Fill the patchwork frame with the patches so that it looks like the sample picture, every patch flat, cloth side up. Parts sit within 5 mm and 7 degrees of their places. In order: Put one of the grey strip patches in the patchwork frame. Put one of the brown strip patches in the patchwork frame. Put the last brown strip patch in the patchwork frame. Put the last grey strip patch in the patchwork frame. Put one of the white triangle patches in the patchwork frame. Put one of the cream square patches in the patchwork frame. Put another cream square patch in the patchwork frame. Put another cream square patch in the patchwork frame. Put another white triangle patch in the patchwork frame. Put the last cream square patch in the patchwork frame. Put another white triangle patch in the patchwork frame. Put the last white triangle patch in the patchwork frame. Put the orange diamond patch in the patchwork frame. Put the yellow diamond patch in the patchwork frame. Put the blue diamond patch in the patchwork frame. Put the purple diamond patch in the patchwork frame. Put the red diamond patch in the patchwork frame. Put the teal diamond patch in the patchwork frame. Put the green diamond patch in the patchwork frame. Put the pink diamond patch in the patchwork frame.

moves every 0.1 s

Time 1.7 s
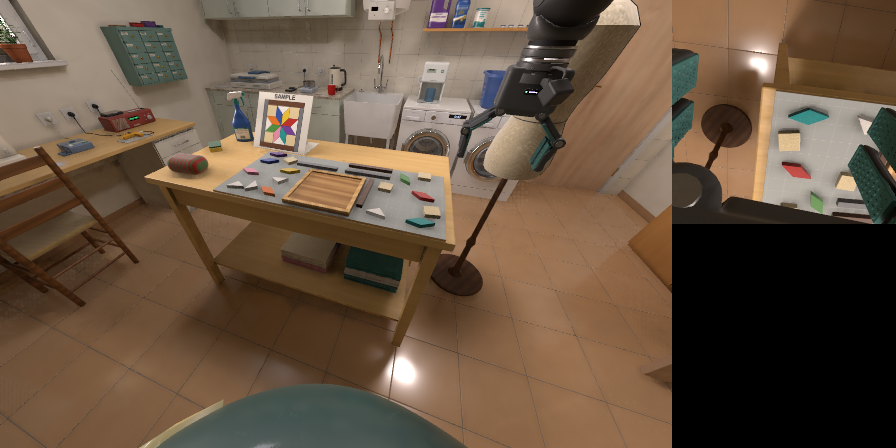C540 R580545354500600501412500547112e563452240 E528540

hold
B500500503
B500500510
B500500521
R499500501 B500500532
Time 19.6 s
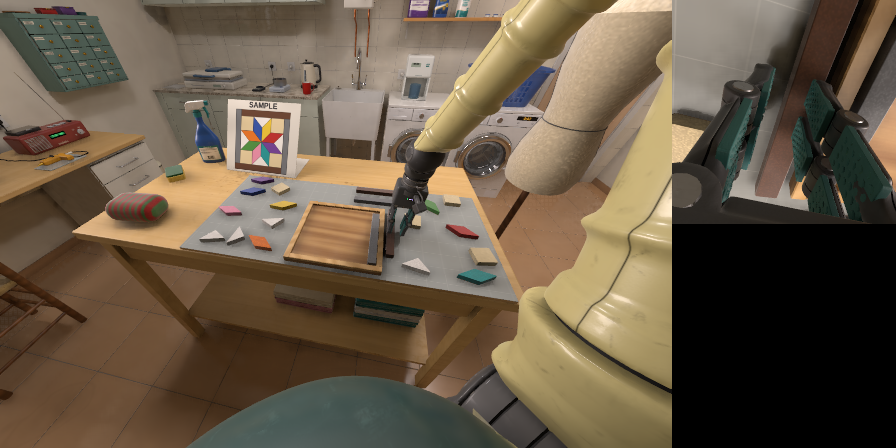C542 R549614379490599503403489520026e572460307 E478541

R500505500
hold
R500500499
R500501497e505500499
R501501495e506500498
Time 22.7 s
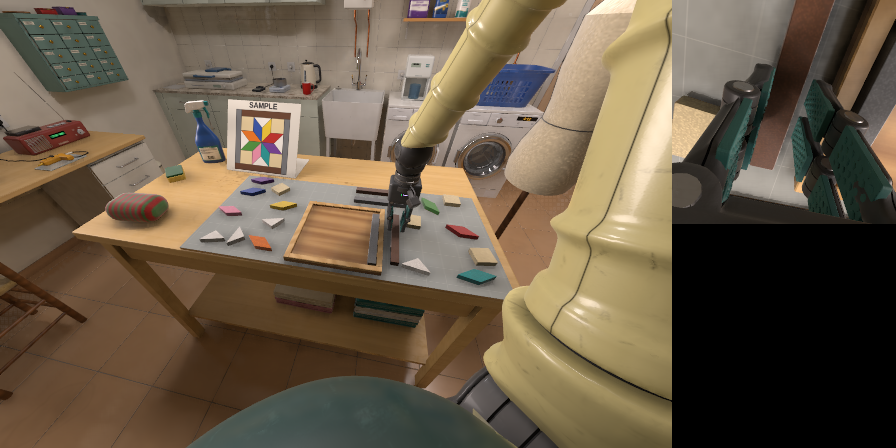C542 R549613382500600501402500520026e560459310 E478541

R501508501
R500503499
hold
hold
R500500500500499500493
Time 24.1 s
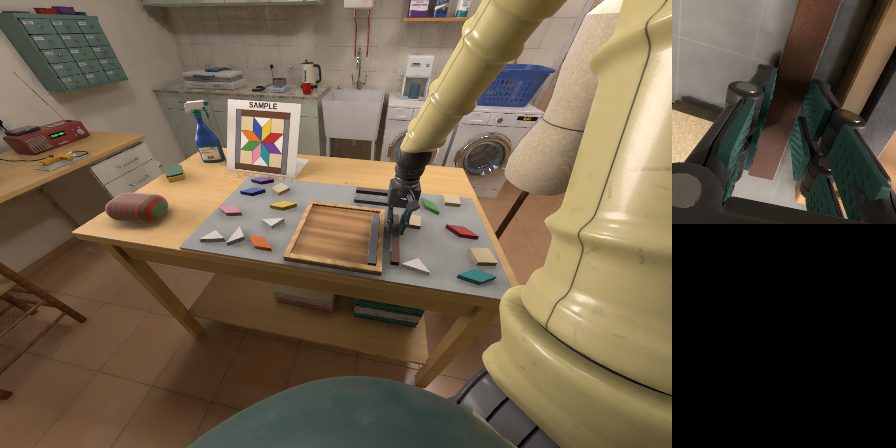C542 R549615382500600501402500519023e560460312 E478541

R499490499
R498482499500499500500
R495477497500493500500
R490478495500486500500
R483482492500482500500
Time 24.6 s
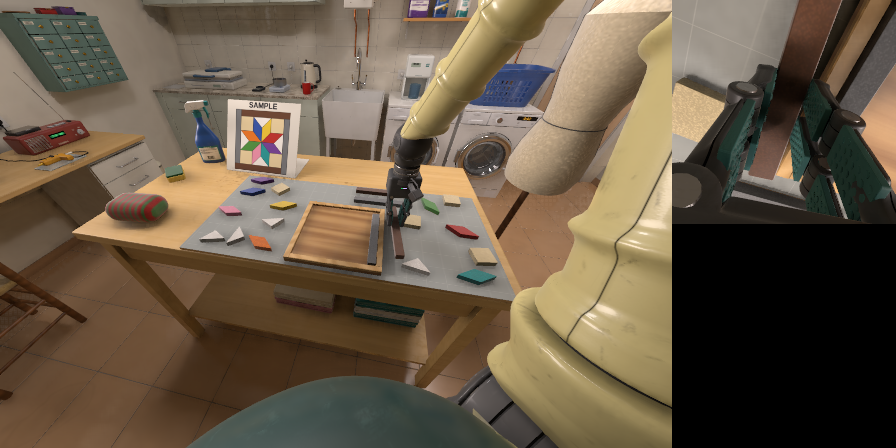C542 R546605381500600501400500505023e562457304 E478541

R476486489499481500500
R472491488499482500500
R470496487500482501500
R469498486500481501500
R469499485500481501500
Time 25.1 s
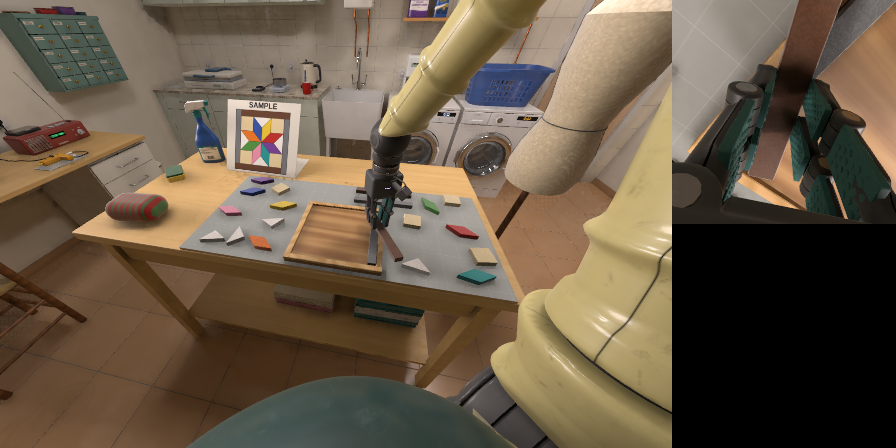C542 R530602373500600501405500469023e563455299 E478541

R469500485500481500500
R469500486500481500500
R470500486499481501500
R470500486499481501500e505503505
R470500486500481501500e502503505
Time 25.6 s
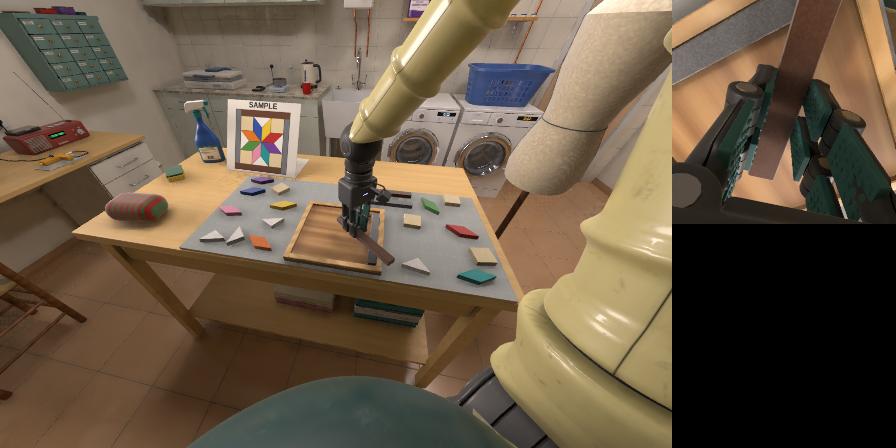C542 R513602365500600501422501437023e561455300 E478541

R469500486500482501500e499502505
R469499486500482500500e498502507
R469500486500481500500e497503508
R471501487500481501500e497503509
R474501488499481501500
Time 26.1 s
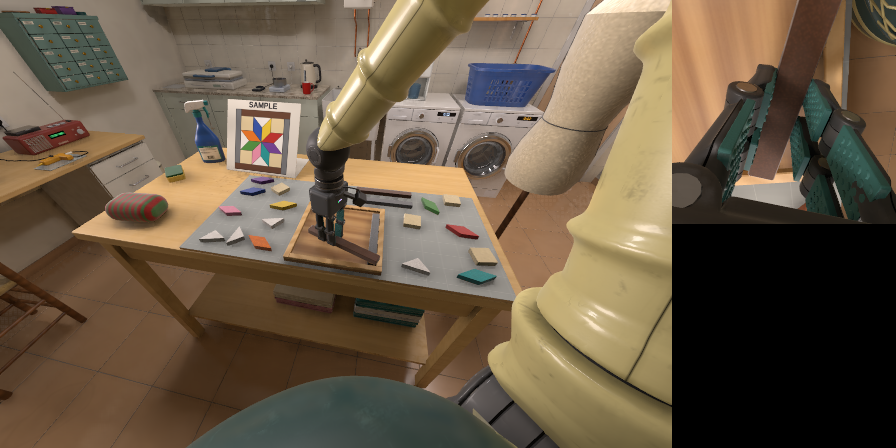C542 R497602358500600501449501414023e559457303 E478541

R477503489500481501500
R481506491500481500500
R487508494500482500500
R492508497500484501500
R498506499500490501500
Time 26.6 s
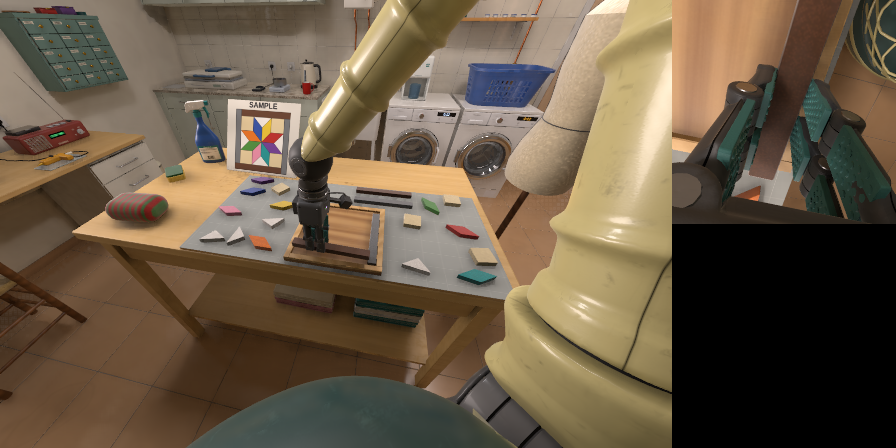C542 R490606355499600501477501403023e558459310 E478541

R500502499500496500500
R499500499
hold
hold
hold
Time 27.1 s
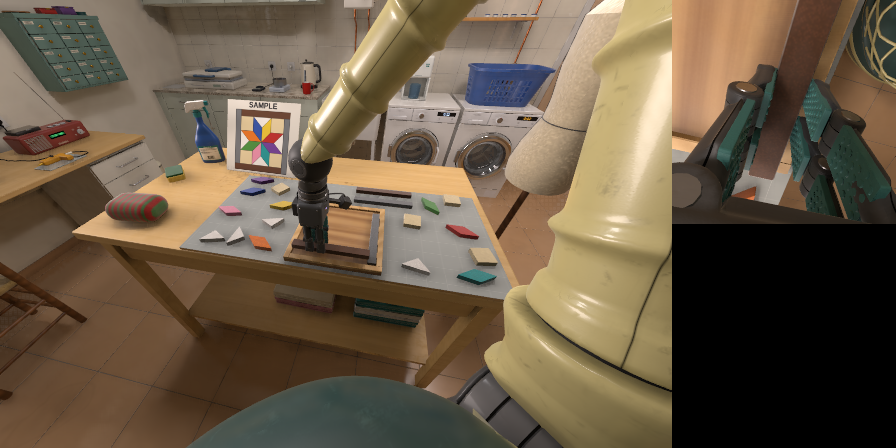C542 R489606354499600501481501402023e558460311 E478541

R499501500
R497502500499499500500
R496503500499499501500
R497505501
R499505500
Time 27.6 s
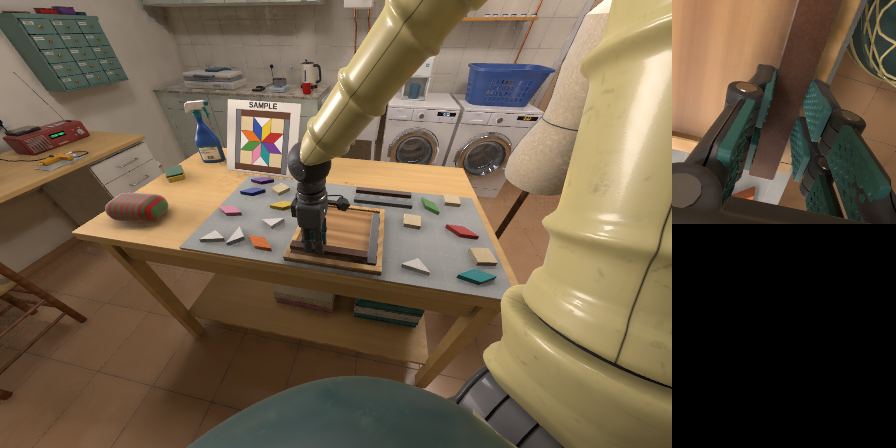C542 R488608355498600500482500402023e558461313 E478541

R500505499
R501505499
R502505500
R501504500
R499504499
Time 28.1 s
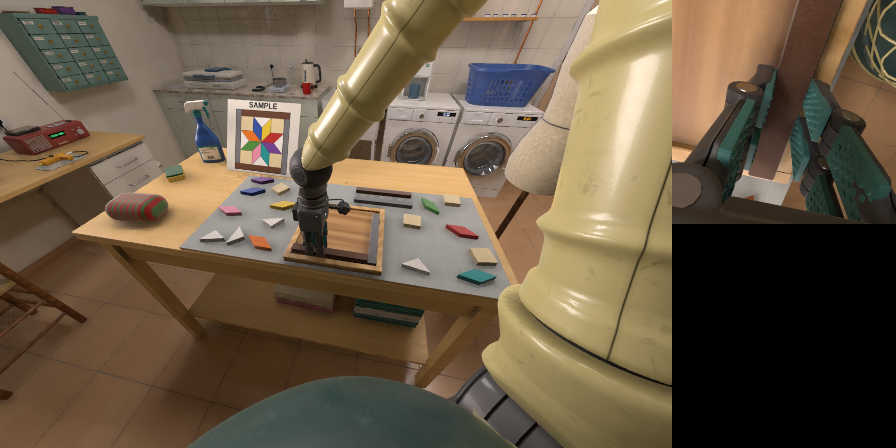C542 R488611355498600500482500402023e556461314 E478541

R499504498
R499504499
hold
R500501500
hold
hold
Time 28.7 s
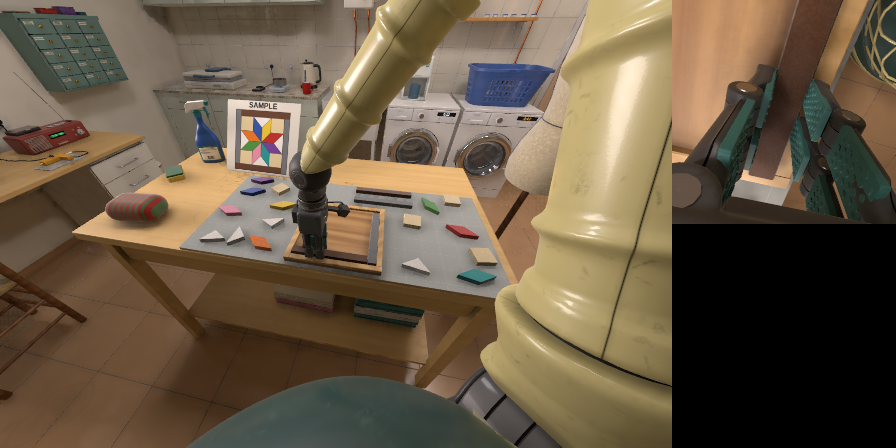C542 R488612354499600500482500402023e554462315 E478541

R499500499500500500515
R499500499500500500506
hold
R500500500
hold
R500500500
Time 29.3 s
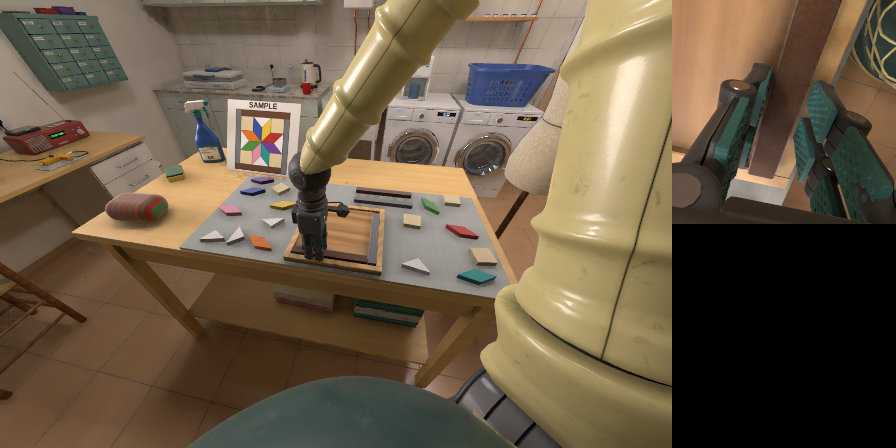C542 R488612354499600500482500402029e554462315 E478541

hold
hold
R501490501
R503480505500500500504
R509478515
R516482526
